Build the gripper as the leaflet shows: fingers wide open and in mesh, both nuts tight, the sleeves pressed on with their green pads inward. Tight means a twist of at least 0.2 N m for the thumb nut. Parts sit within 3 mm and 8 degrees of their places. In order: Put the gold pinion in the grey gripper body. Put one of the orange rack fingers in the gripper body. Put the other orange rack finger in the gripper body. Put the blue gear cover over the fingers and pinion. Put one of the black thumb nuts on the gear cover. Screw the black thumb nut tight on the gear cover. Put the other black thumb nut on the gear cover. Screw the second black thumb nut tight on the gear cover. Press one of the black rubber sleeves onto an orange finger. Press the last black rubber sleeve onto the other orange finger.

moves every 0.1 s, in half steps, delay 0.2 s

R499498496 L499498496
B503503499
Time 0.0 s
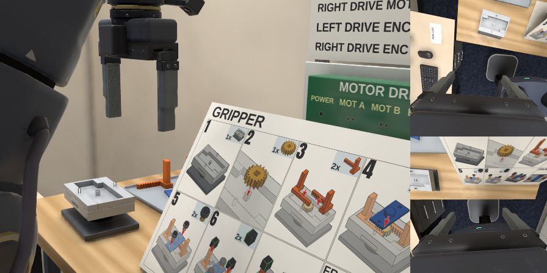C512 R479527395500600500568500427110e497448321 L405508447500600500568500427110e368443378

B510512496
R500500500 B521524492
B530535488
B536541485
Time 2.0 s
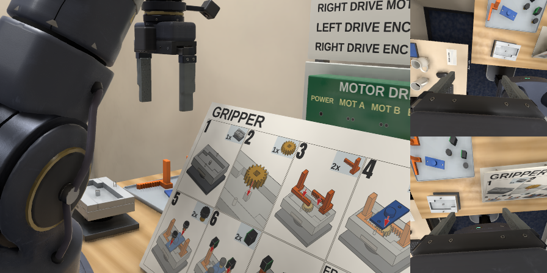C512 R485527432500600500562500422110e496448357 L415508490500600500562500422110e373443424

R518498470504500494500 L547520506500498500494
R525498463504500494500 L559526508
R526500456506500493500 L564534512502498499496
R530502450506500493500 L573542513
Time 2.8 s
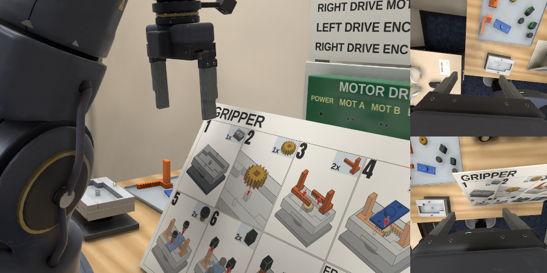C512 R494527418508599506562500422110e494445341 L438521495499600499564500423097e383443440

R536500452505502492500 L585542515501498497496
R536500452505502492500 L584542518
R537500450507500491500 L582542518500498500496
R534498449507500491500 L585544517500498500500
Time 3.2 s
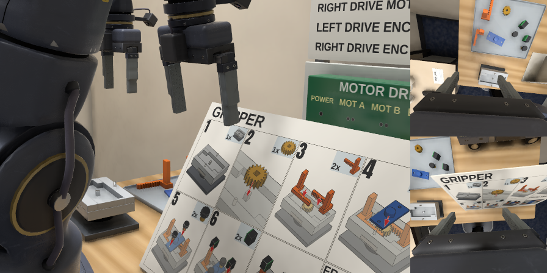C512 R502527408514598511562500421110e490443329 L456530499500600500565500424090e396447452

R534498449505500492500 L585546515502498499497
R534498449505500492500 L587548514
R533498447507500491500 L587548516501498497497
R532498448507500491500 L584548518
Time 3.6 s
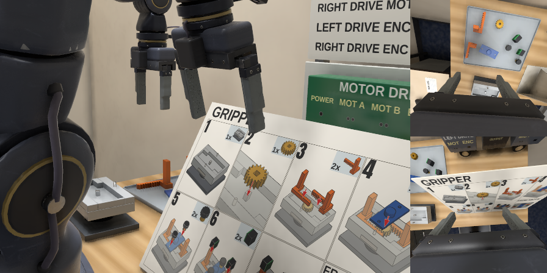C512 R509527398520597515562500422110e484443318 L474540503499600500566500425083e410454461

R532498448507500491500 L582552518502498499496
R530500448505500492500 L576558521
R530500448505502492500 L572560520500498500497
R529500451505500492500 L565560520
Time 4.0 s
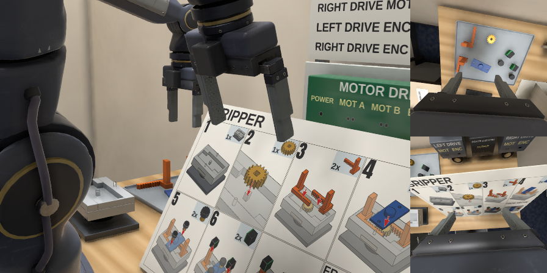C512 R516527388526594520562500422110e476443308 L491551507499600500567500426076e426464468

R530502455506500493500 L558554519501498497500
R526500460504500494500 L549546516
R520498467504502494500 L542538514502498499497
R514498475 L531528510
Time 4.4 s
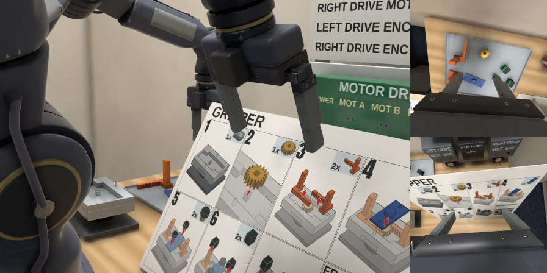C512 R523528378531592524562500421110e468445302 L505563511500600500568500426073e440477472

R510498481503500497500 L520520507
L510510505
hold
hold
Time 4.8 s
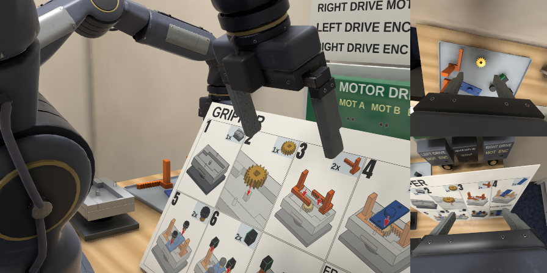C512 R526527374533591526562500421110e464446299 L511568513499600500568500427070e447486473

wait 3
R497498497 L497496499
hold
hold
L497498499
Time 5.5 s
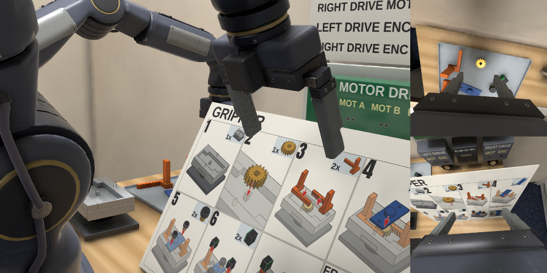C512 R526527374533591526562500421110e463446299 L511569513500600500568500427070e447487473

L497498499
L497500499499502498503
L499508498499506498500
L502516499500512500493
L504526499500520500500
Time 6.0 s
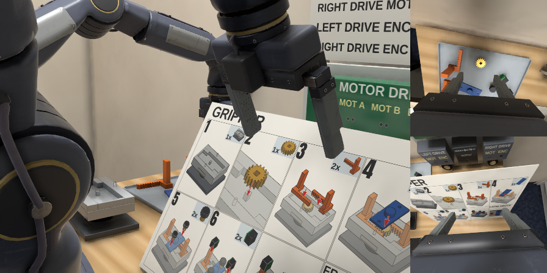C512 R526527373533591526562500421110e463446298 L511568513500600500567500426072e447487473

L506532500500526500486
L504536499500528500500
L506538498500530500494
L504538500499528498500
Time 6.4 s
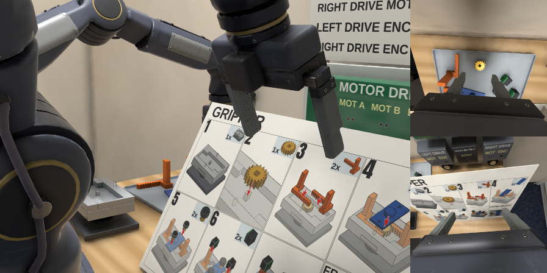C512 R526527373533591526562500421110e463446298 L512574513500600500556500417059e448490474

L504538500499528498500
L504532500500524500500
L504522500500518500500
L503512501502510499500
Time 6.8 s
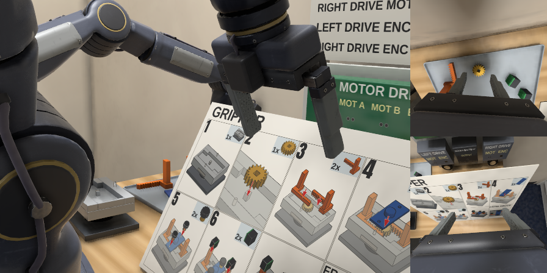C512 R526527373533591526562500421110e463446298 L513582513500600499538499408055e450495475

L500502500502504499503
hold
hold
L497498499
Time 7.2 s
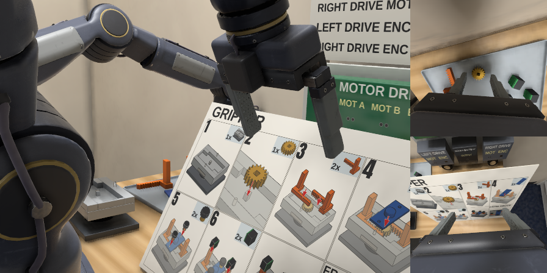C512 R526527373533591526562500421110e463446298 L514585513500600500532500405055e451498476

L497498499500498500503
L497498499500498500494
hold
hold
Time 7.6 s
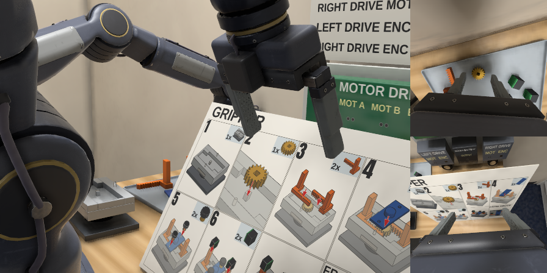C512 R526527373533591526562500421110e463446298 L514585513500600500533500405058e451498476

L498506501500500500497
L498514501
L498522501
L498522501500502500497
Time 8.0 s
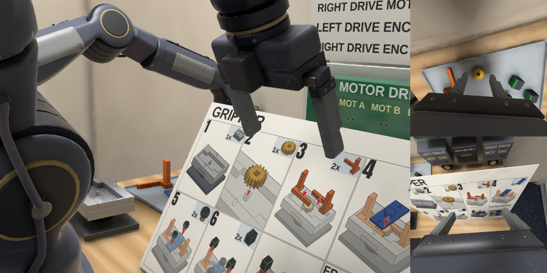C512 R526527373533591526562500421110e463446298 L514586513500600500533500405051e451498476

L500522500
L500518500
hold
hold
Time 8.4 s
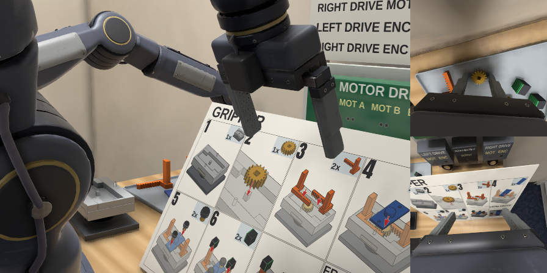C512 R526527373533591526562500421110e463446298 L514590514500600500532500405048e452501476

L499498498
L499498498500500500460
L499500498500500500460
L497498499500500500460
L497498499
L497498499500500500460
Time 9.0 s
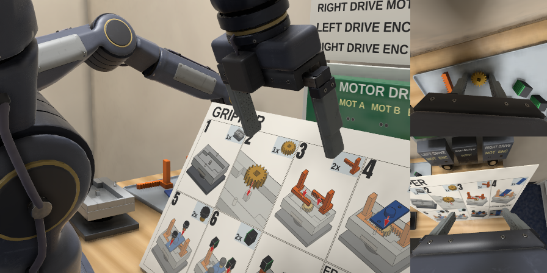C512 R526527373533591526562500421110e463446298 L514591514500600500532500405048e452503476

hold
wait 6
L499484498
L497470499
L497450499
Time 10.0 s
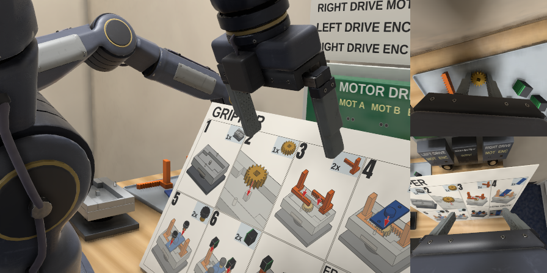C512 R526527373533591526562500421110e463446298 L514591514500600500532500405035e452502476

L495440498
L495420498499496498500
L489410493500492500500
L473414480500490500500e464432494
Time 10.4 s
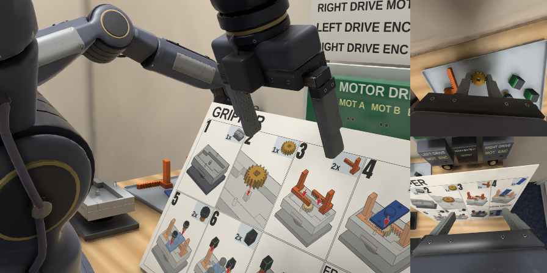C512 R526527373533591526562500421110e463446298 L514583514500600500532500405035e451497475

L455426466500486500500
L434450454500484500500
L423472443500484500500
L420486440500484500500
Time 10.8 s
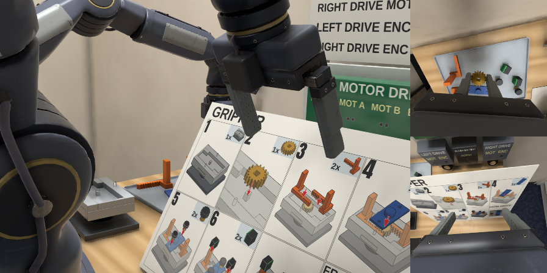C512 R526527373533591526562500421110e463446298 L509566510500600500539500408035e443483474

L421492442498484501500
L423496443498484501500
L421496444498484501500
L417492439500484500500
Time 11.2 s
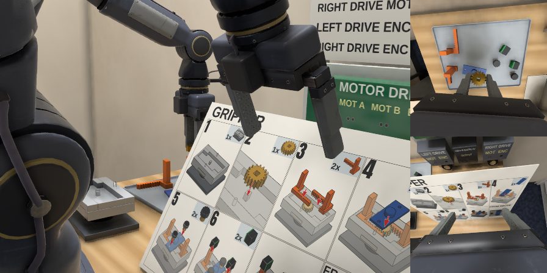C512 R526527373533591526562500421110e463446299 L493563498501600500549500413035e430467470

L414490436500484500500
L415492438500484500500
L414498443498484501500
L417508444498484501500
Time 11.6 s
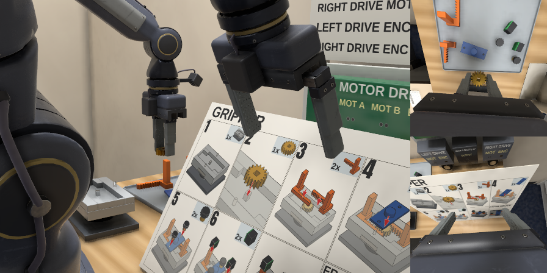C512 R526527373533591526562500421110e463446299 L477562487501600500559500419035e418456463

L421516444499486503500
L434520450501490502500
L448520458500496500500
L460518468
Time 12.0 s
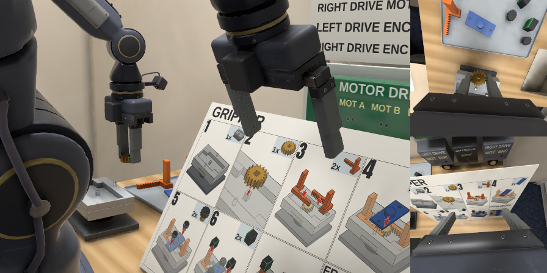C512 R526527373533591526562500421110e463446299 L460563475501600500567499426035e407449456

L469514475
hold
L494500496
hold
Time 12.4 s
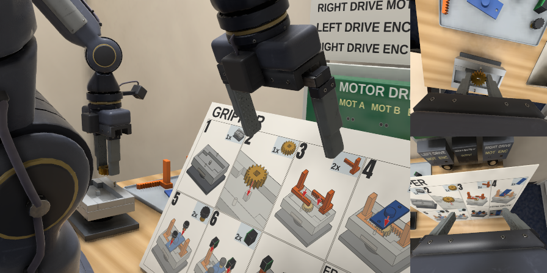C512 R526527373533591526562500421110e463446299 L452567468501600500569499427035e404448454

hold
L494504496
L491508493
L488514490
L487516488500498500500
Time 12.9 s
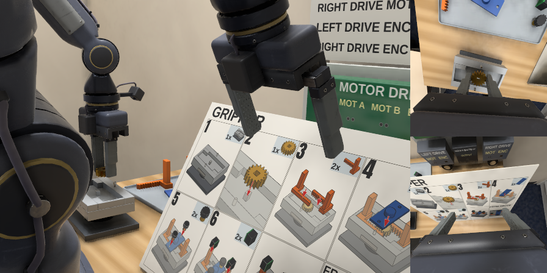C512 R526527373533591526562500421110e463446299 L451568467501600500569499427035e404448454

L487518488
L488518490501498502500
L488514492
L491510493
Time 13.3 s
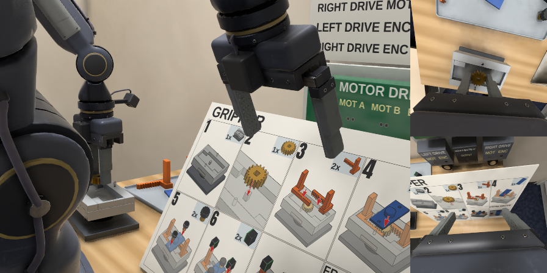C512 R526527373533591526562500421110e463446299 L448571465501600500569499428035e405448454

L494504496
hold
hold
L499500498
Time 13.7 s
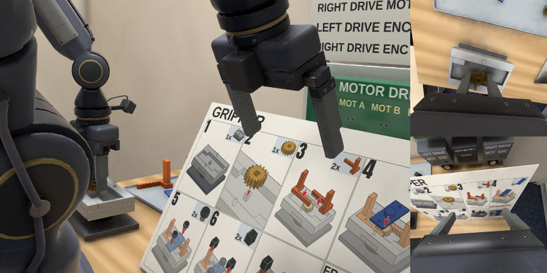C512 R526527373533591526562500421110e463446299 L447574464500600500570500428035e407449455

L501502497
L501502497499498498500
L501504497
L499504498
L499506498
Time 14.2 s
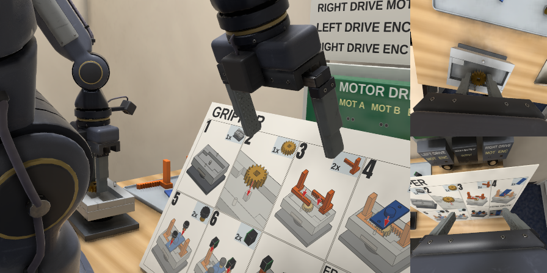C512 R526527373533591526562500421110e463446299 L447574464500600500570500428035e407449455

L500506500
L499498498
hold
L498498501
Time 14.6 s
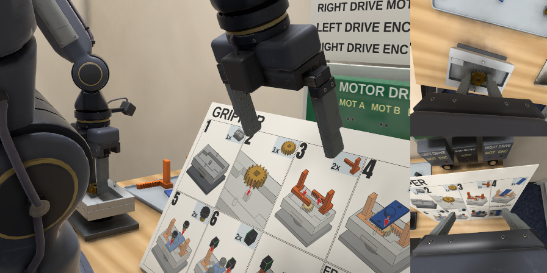C512 R525527373533591526562500421110e463446299 L447575464500600500570500429035e408449456

hold
hold
L499498498
hold
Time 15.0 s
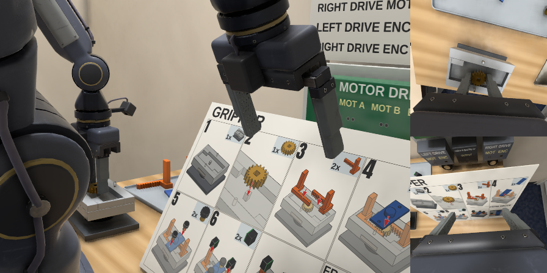C512 R526527373533591526562500421110e463446299 L447575464500600500570499429035e408449455

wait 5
L499498503
L501498504
hold
hold
L499500498
L499502498
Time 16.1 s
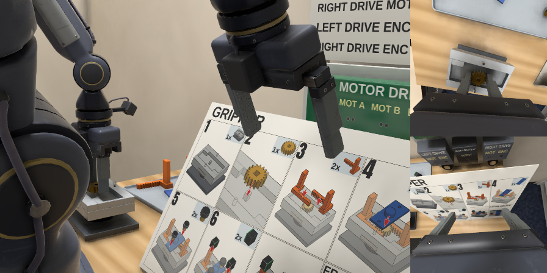C512 R526527373533591526562500421110e463446299 L448575465500600500570499429035e408449456

L497502497
L497502497
L497502499
L497504499
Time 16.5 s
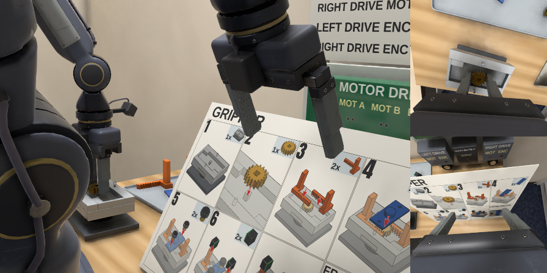C512 R526527373533591526562500421110e463446299 L448575464500600500570499429035e408449456

L499498498
hold
L497498499
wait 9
L499500498
L499502498
L497504499
L497506499
hold
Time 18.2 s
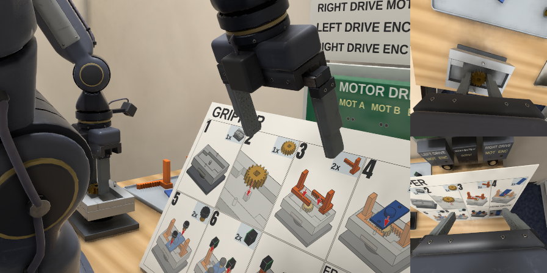C512 R526527373533591526562500421110e463446299 L448575464500600500570500429035e408449456

L497504497
hold
L499500498
L499502498
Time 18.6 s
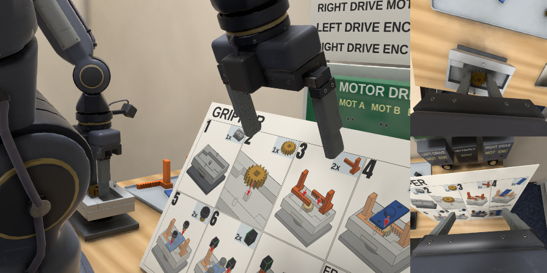C512 R526527373533591526562500421110e463446299 L448576465501600500570499429035e409450456

L499504498
L499508498
L499508498
L499508498
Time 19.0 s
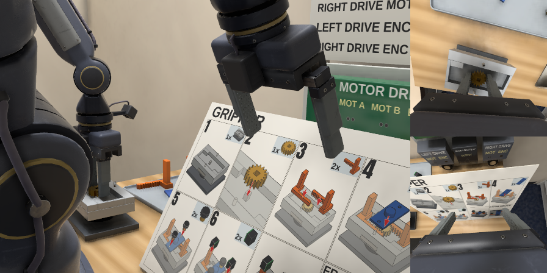C512 R526527373533591526562500421110e463446299 L448577465500600500570499429035e410450457

L497508499
L497510499
hold
hold
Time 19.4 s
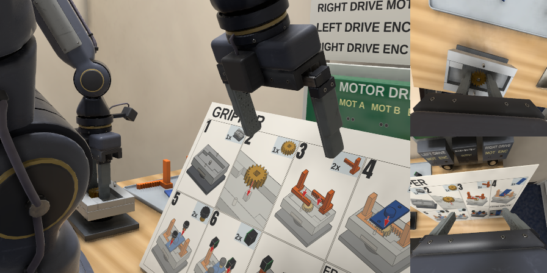C512 R525527373533591526562500421110e463446299 L448578465501600500570500429035e411451457

hold
L497508499501500502500
hold
hold
L500498500500500500500
